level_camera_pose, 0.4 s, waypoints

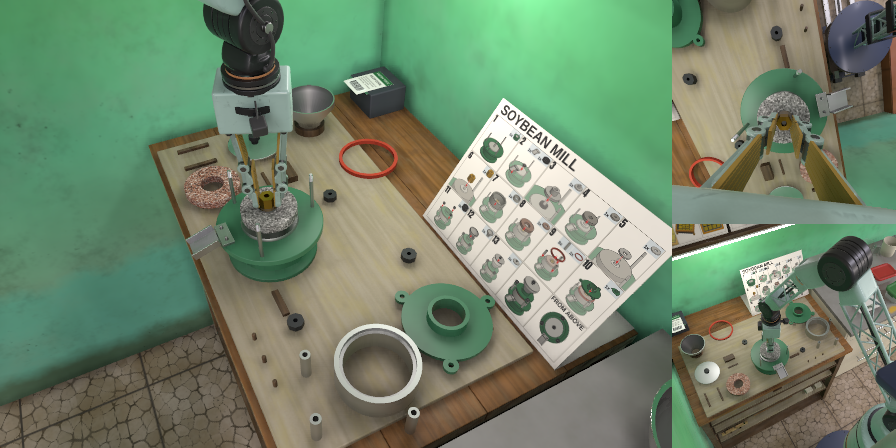R -130 669 731, 0 100 1, -100 0 -6, 27. Base. Camera 835, 0 72 70, 100 0 0
R467667433500600501400500494027 B500500500

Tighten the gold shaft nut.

R468667433500600500414500551042 B500499500
